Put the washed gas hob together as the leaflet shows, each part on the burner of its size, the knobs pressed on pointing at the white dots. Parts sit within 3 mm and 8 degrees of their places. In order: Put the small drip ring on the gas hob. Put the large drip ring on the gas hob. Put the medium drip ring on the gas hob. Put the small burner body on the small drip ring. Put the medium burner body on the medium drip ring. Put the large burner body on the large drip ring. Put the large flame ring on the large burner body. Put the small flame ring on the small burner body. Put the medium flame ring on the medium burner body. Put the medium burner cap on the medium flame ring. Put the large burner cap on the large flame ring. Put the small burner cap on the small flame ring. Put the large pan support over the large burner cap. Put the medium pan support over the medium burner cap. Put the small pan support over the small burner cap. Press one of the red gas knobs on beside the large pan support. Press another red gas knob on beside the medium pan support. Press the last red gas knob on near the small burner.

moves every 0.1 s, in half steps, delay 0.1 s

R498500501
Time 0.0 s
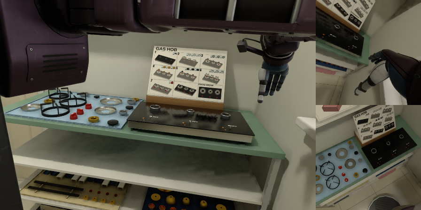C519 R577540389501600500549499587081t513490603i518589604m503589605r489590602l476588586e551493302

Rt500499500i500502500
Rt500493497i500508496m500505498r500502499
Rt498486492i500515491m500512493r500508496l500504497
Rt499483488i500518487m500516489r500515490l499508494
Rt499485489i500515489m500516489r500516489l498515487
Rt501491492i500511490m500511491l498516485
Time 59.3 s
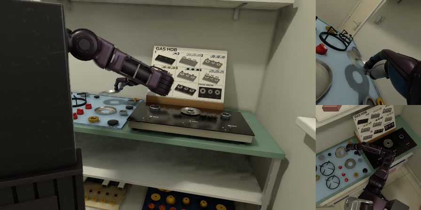C519 R448583534468588534436453561000t511537603i520545605m506548606r492536547l482535543e508548447

hold
hold
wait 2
Rt509537473m497474481
R497500497
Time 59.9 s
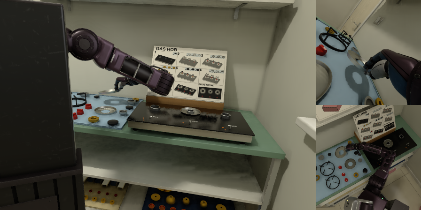C519 R448583534467588534436453561000t511537603i520545605m506548606r492536547l482535543e508548447

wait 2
R499498498
hold
R500498497
R504494489503500503500
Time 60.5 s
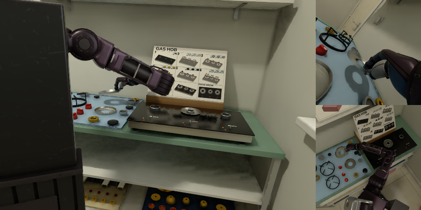C519 R448583533467588534437453561000t512537603i520545605m506548606r492536547l482535543e508548447

R508490481504502505500t510537473m497474480
R513486469507502505500
R518482459505504506500
R526484450506506508500
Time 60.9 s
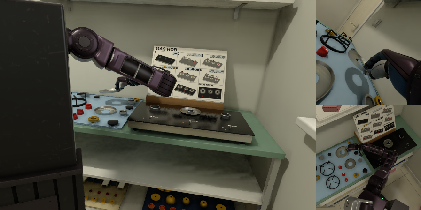C519 R450581529465586537438449560000t513537603i520545605m506548606r492536547l482535543e510548443

R531484443508506509500
R539484434508508509500
R544484428508510509500
R551486427506510508500
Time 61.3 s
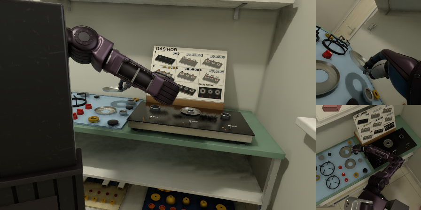C519 R457577519462582542445443561000t514537603i520546605m506547605r492536547l482535543e512551428

R556490429506510508500e481530397
R559496434505512506500t507537474i494477487
R562500437507512505500
R564502440504510505500
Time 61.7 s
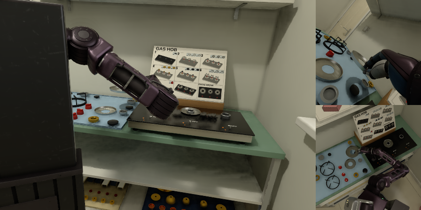C519 R469575505462579549452439563000t514537604i520546606m506546605r492536547l482535543e509556408

R567502443503510503500
R572504446503510503500
R573504451503510503500
R577506455503510503500e479506465
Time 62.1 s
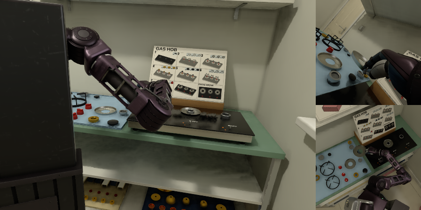C519 R482576495464577553458436564000t514537604i520546606m505546605r492536547l482535543e502560395

R576506461501508502500
R573508466501508502500
R566510470501508502500
R561512474
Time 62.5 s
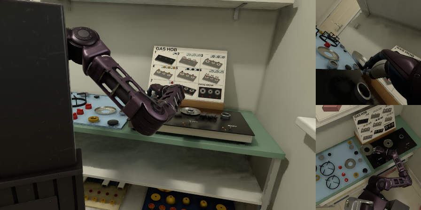C519 R497577487466576556462435566000t515537604i520546606m505546605r492536547l482535543e499561389

R555514476500506500500t505537474i494476486m498477482
R550516480
R542518481500504500500
R533518486
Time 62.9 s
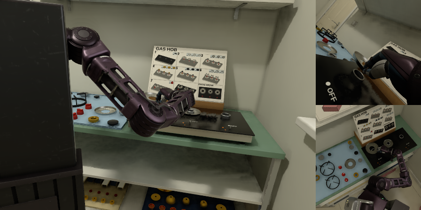C519 R508580482468575557465434567000t515537604i520546606m505545604r492536547l482535543e498562389

R524520491500502500500
R516518495t503537475m498478483
R509516498
hold
